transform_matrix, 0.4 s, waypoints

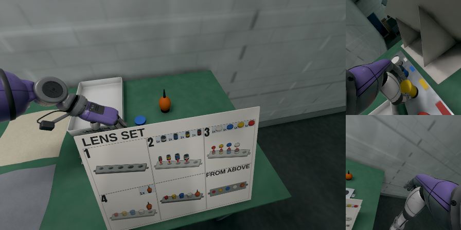R 411 -258 494, 0 0 -100, 100 0 0, 96, tips 15 -12 123, 21 106 124, 4 106 125, -13 107 122. L 389 282 77, 0 0 -100, -34 94 0, 34, tips 15 -21 124, 23 -71 125, 6 -69 125, -10 -43 56. Base. Head 12 50. Camera 140 16 539, 63 13 -77, 21 -98 0
right matrix: 0.000 1.000 0.001 0.411 1.000 0.000 -0.003 -0.258 -0.003 0.001 -1.000 0.494; gripper: 0.096; thumb: 0.015 -0.012 0.123; index: 0.021 0.106 0.124; middle: 0.004 0.106 0.125; ring: -0.013 0.107 0.122
left matrix: -0.941 -0.338 0.000 0.389 -0.338 0.941 -0.002 0.282 0.000 -0.002 -1.000 0.077; gripper: 0.034; thumb: 0.015 -0.021 0.124; index: 0.023 -0.071 0.125; middle: 0.006 -0.069 0.125; ring: -0.010 -0.043 0.056
base: 0.000 0.000 0.000
head: 0.209 0.874

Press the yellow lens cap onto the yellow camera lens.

left matrix: -0.941 -0.338 0.000 0.389 -0.338 0.941 -0.001 0.282 0.001 -0.001 -1.000 0.074; gripper: 0.019; thumb: 0.019 -0.059 0.110; index: 0.022 -0.049 0.118; middle: 0.006 -0.052 0.118
